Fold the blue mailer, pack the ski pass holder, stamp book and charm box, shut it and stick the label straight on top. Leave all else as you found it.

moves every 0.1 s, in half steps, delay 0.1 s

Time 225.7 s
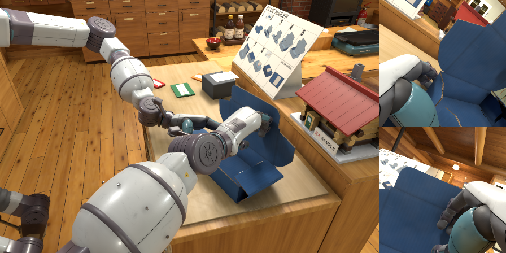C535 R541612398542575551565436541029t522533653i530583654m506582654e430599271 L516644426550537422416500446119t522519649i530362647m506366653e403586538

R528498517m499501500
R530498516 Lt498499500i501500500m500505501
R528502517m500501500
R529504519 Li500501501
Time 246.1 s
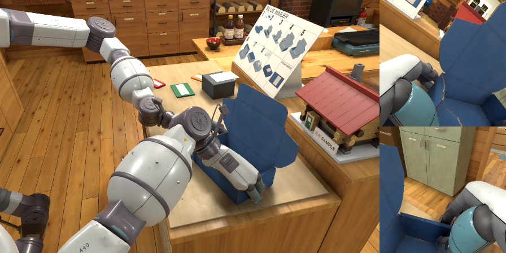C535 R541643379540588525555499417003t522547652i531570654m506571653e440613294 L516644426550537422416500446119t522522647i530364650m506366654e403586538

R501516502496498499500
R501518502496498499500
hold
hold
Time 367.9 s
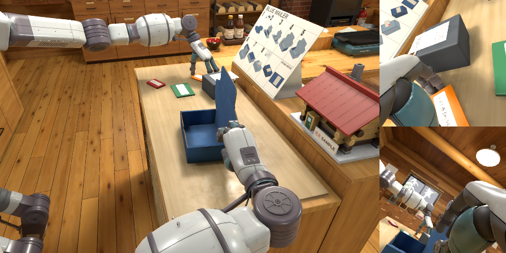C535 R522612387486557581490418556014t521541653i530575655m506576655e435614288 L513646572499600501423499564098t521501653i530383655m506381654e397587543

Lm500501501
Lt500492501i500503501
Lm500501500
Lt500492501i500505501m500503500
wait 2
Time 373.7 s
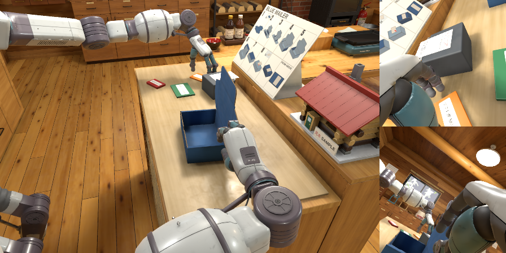C535 R522612387486557581490418556014t521541653i530575655m506576655e435614288 L512641573500600500423500564090t521497653i530387654m506387654e395586545

L498506507
L501506502
L500510500t500501500
L500512500
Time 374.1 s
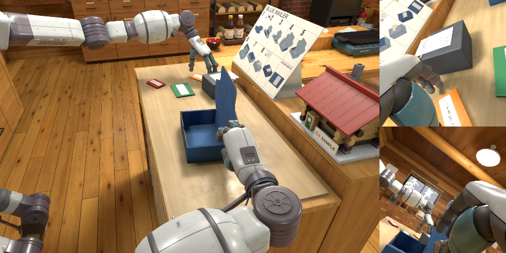C535 R522612387486557581490418556014t521541653i530575655m506576655e435614288 L512642574501600499423501563107t521506653i530378654m506378654e395586545

L500516500
L502518499
L502518499
L502514499
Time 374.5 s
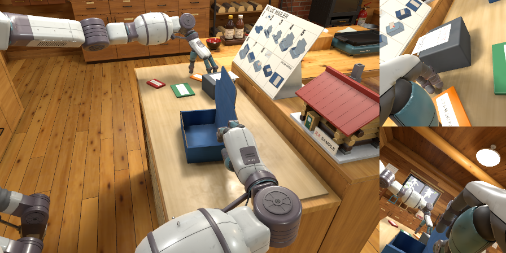C535 R522612387486557581490418556014t521541653i530575655m506576655e435614288 L512645574501600499423501564108t521506653i530378654m506378654e395587544

L500508500
L500504500
hold
Lm499499500
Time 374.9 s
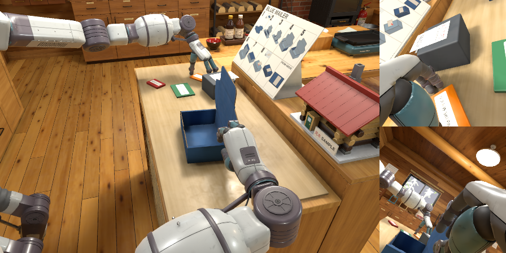C535 R522612387486557581490418556014t521541653i530575655m506576655e435614288 L512647574501600499423501564108t521506653i530378654m506378654e396588543

L500502500500500500500
Lt500499500i499503500m499502500
Lt500495500i499506500m500506500
Lt500492500i500506500m500509500
Lt500490500i500506500m500505500
Lt500496500i500506500m500505500
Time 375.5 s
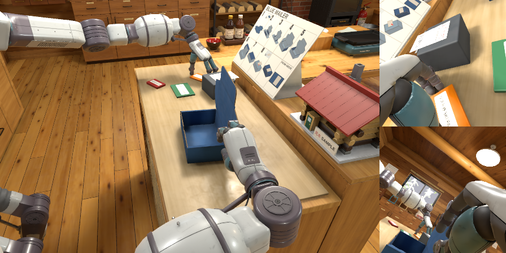C535 R522612387486557581490418556014t521541653i530575655m506576655e435614288 L512647574501600499423501564100t521503653i530383654m506383654e395588544

Lt500499500i500502500m500501500
Lt500495501i500504501m500503500
Lt500489501i500506501m500503500
Lt501488501i500507501m500504500
Lt501488501i500507500m500504500
Lt501488501i500508500m500505500
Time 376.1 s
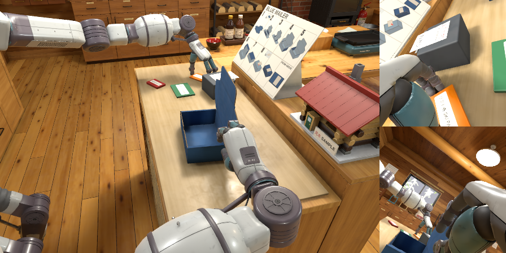C535 R522612387486557581490418556014t521541653i530575655m506576655e435614288 L512647574501600499423501564095t521501653i530386654m506385654e395588544

Lt500492501i500506500m500504500
Lt500494501i500504501m500503501
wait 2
L498502501
L498500501
L500496500
L500492500
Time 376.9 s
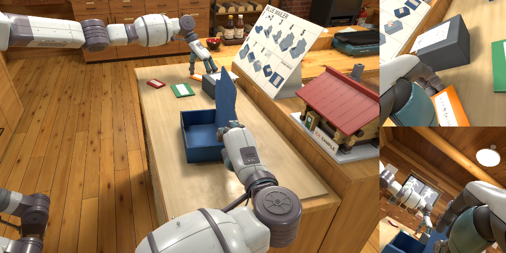C535 R522612387486557581490418556014t521541653i530575655m506576655e435614288 L512646574501600499423502563095t521501653i530386655m505385655e395588544

L502488499
L500488500m500502499
L500486500t500496500i500502500
L500484500t500497500i500503500m500501500
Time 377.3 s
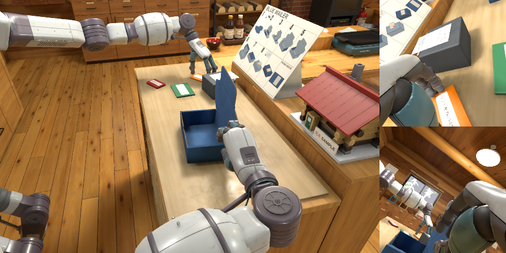C535 R522612387486557581490418556014t521541653i530575655m506576655e435614288 L512644574501600499423501563087t521496654i530390655m506388655e395587544

L500482500t500496500i500504500m500502500
L500486500t500502499i500499499m500501500
L501492502
Lt500502499
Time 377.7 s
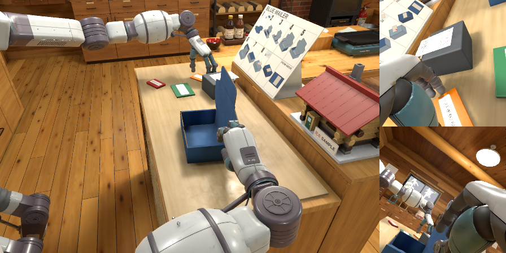C535 R522612387486557581490418556014t521541653i530575655m506576655e435614288 L512641574501600499423501564081t521492654i530393655m506389654e394587545

hold
hold
L499500498t500501500i500499500m500499500
L501504498t500505500i500495500m500496500e499496502
L503508497500498500500t500508500i500492500m500492500
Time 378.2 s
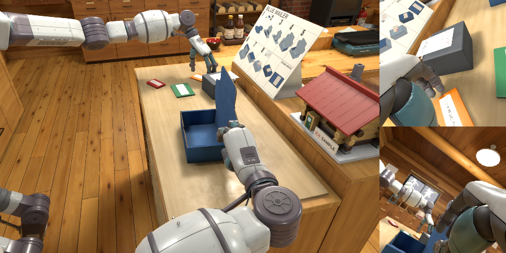C535 R522612387486557581490418556014t521541653i530575655m506576655e435614288 L512641574501600499423501564085t521495653i530390654m506389654e395586545

L504508499t500510500i500490500m500490500
L501510498t500508500
L502510499i500496500
L502516499
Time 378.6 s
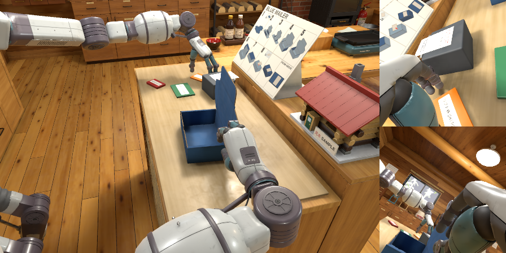C535 R522612387486557581490418556014t521541653i530575655m506576655e435614288 L513643573501600499422501563106t521505653i530379654m505379654e395586545

L502518499
L500518500
L500512500
hold
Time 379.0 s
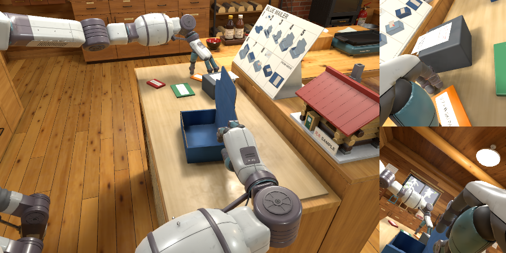C535 R522612387486557581490418556014t521541653i530575655m506576655e435614288 L513646573501600499422501563108t521507653i530378654m505378654e395588544

L500502500
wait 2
Lt500497500i500503500m500502500
Lt500494500i500506500m500505500
Lt500496501i500503501m500502500
Lt500492501i500505501m500504500
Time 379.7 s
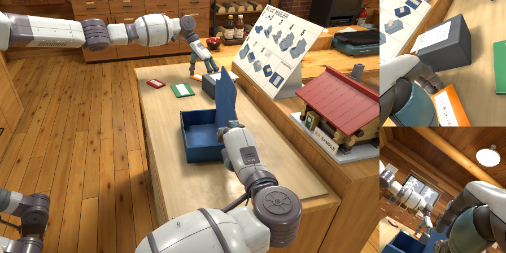C535 R522612387486557581490418556014t521541653i530575655m506576655e435614288 L513647573501600499422501563103t521504653i530381654m506380654e395588544

L498502501t500489501i500507501m500505500
L492502507500494500500
L483502513500488500500
L470502524500482500500t501495500i500504500m500502500
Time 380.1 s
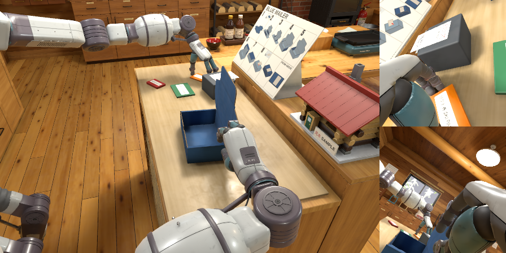C535 R522612387486557581490418556014t521541653i530575655m506576655e435614288 L512647574501600500421501561095t521499654i530384655m506383654e392589546

L461502529498476499500t501497500i500503500m500501500
L454502528498474499500t501500500i500501500m500499500
L455500524500474500500t500501500i500499500
L454500520500476500500
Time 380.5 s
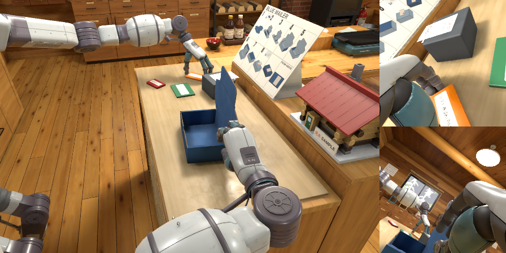C535 R522612387486557581490418556014t521541653i530575655m506576655e435614288 L505647579501600499413501549097t521500653i530384655m506383654e381592552

L453500518499476498500e423502536
L453500516499474498500t500498500i500502500m500501500
L450500515500474500500t500497500
L450500515498476501500
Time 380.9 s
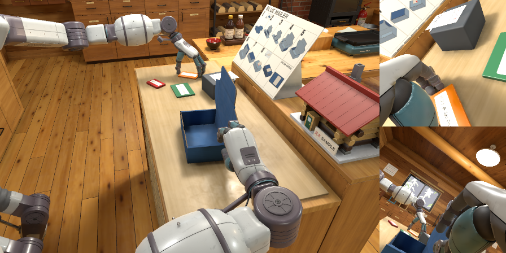C535 R522612387486557581490418556014t521541653i530575655m506576655e435614288 L495647583502600500405501532098t521501653i530383655m506383654e365593559

L450500515498476501500t500499500i500501500
L452500512500474500500
L448500507500474500500
L449500503500476500500
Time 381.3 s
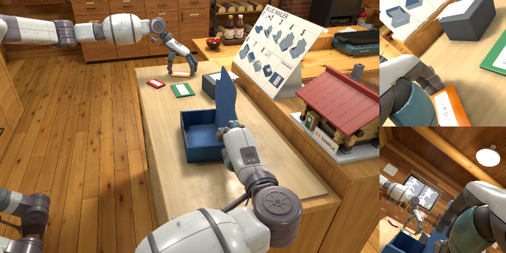C535 R522612387486557581490418556014t521541653i530575655m506576655e435614288 L485647585501600500401501514097t521501653i530384654m506383654e350591564

L450500500498476501500
L452500500498478501500
L449502498500482500500
L448502499e443466513
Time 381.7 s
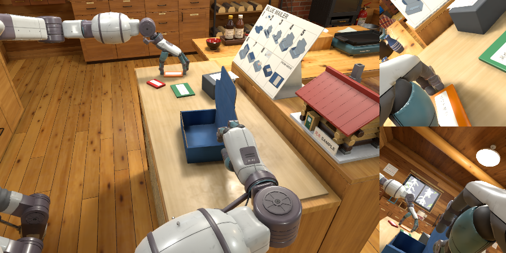C535 R522612387486557581490418556014t521541653i530575655m506576655e435614288 L475646586501600500400501496097t521501653i530384654m506383654e336587567

L447502497
L449502498498500501500
L453502495
L453502497
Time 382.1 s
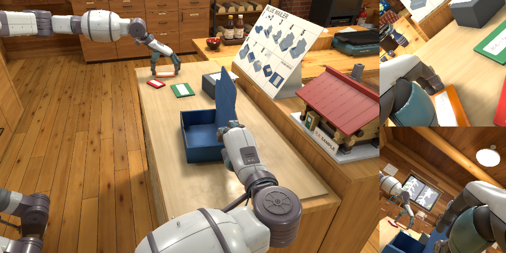C535 R522612387486557581490418556014t521541653i530575655m506576655e435614288 L464647585502600501400502492097t521501653i530384654m506383654e325580570

L451502496
L449500497
L447500497
L448500499
